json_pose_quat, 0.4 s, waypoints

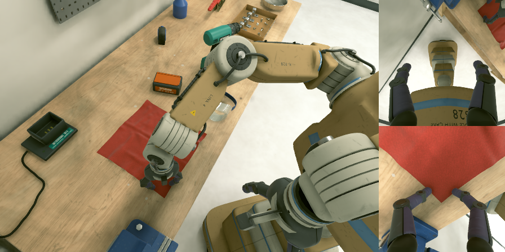R 491 -211 17, 1 0 -100, -100 3 -1, 42, tips 0 -29 146, 0 29 147. L 347 5 277, 0 0 -100, 0 -100 0, 126, tips 0 75 146, 0 -74 147. Camera 536 38 709, -22 -52 -82, -96 27 9
{"right": {"position": [0.491, -0.211, 0.017], "rotation": [0.002, -0.696, 0.718, -0.002], "gripper": 0.042, "thumb": [0.000, -0.029, 0.146], "index": [0.000, 0.029, 0.147]}, "left": {"position": [0.347, 0.005, 0.277], "rotation": [0.001, -1.000, 0.000, 0.001], "gripper": 0.126, "thumb": [0.000, 0.075, 0.146], "index": [0.000, -0.074, 0.147]}}

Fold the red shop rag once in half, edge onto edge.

{"right": {"position": [0.490, -0.210, 0.014], "rotation": [0.001, -0.697, 0.718, -0.001], "gripper": 0.037, "thumb": [0.000, -0.027, 0.145], "index": [0.000, 0.025, 0.146]}, "left": {"rotation": [0.000, -1.000, 0.000, 0.000]}}
